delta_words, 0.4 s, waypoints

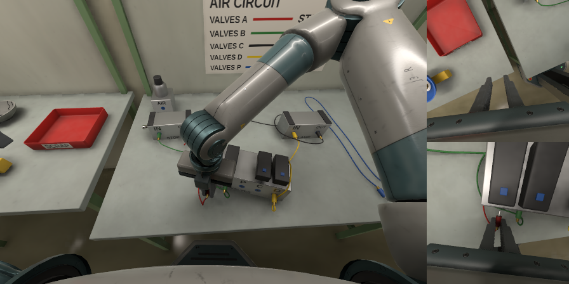R -14 473 190, 0 100 0, 97 0 -26, 12. L -470 262 222, 0 100 0, 97 0 -25, 29. Base. Camera 1319, 0 77 63, 100 0 0

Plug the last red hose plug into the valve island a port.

R left 1 away 8 close 12 L right 0 B500500500
